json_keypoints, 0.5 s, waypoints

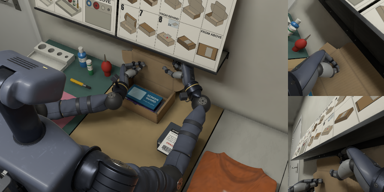R 662 -80 247, 19 96 -19, 65 2 76, 22, tips 15 21 125, 15 74 126, 6 43 74, -10 40 66, -21 39 59. L 666 41 171, 87 -49 0, -49 -87 0, 0, tips 14 -43 124, 17 -52 125, 7 -45 63, -10 -43 56, -22 -42 51. Base. Camera -189 -482 1135, 56 34 -76, 50 -87 -2
{"right": {"points": [638.8, -195.7, 269.8, 648.3, -80.8, 230.5, 676.0, -79.9, 262.6], "thumb": [15.0, 21.1, 124.6], "index": [14.8, 73.7, 125.6], "middle": [6.5, 43.4, 74.0], "ring": [-9.6, 39.9, 65.7], "little": [-20.9, 39.4, 59.3]}, "left": {"points": [562.0, 100.8, 171.0, 661.4, 32.8, 171.5, 671.3, 50.2, 171.5], "thumb": [13.6, -43.5, 124.0], "index": [17.0, -51.7, 125.2], "middle": [6.6, -45.0, 62.8], "ring": [-10.0, -42.7, 56.0], "little": [-21.8, -42.0, 51.2]}, "base": [0.0, 0.0, 0.000]}

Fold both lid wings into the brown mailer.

{"right": {"points": [626.3, -194.8, 268.0, 635.9, -79.8, 229.1, 663.0, -78.9, 260.6], "thumb": [15.6, 21.0, 124.2], "index": [14.8, 71.7, 125.6], "middle": [5.7, 43.8, 73.4], "ring": [-9.7, 39.8, 65.7], "little": [-20.7, 39.5, 59.4]}, "left": {"points": [562.8, 101.1, 171.0, 662.2, 33.1, 171.3, 672.1, 50.5, 171.4], "thumb": [17.0, -64.0, 115.0], "index": [20.5, -31.6, 115.4], "middle": [6.6, -44.1, 63.4], "ring": [-10.1, -42.4, 56.1], "little": [-21.1, -41.2, 51.4]}, "base": [0.1, 0.0, 0.000]}
